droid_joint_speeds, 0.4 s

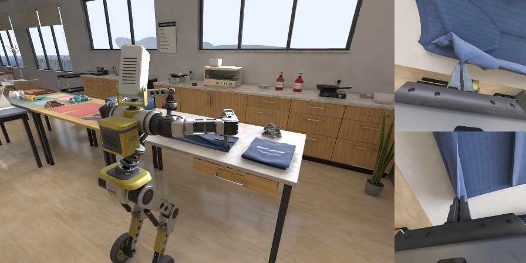R joints 93 65 -98 92 -89 85 -63, 459 -374 875, 0 0 -100, 100 0 0, 3. L joints 100 23 -95 68 -73 101 46, 502 133 962, -21 0 -98, 0 -100 0, 4. Torso joints 350. Base. Camera -684 -803 1448, 81 46 -37, 50 -87 1

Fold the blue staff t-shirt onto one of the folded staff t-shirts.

[-0.05, -0.07, -0.01, -0.11, -0.01, -0.05, -0.04, 0.98, -0.22, -0.33, -0.07, -0.74, -0.06, 0.00, -0.43, 0.99, 0.000, 0.000, 0.000, 0.000]
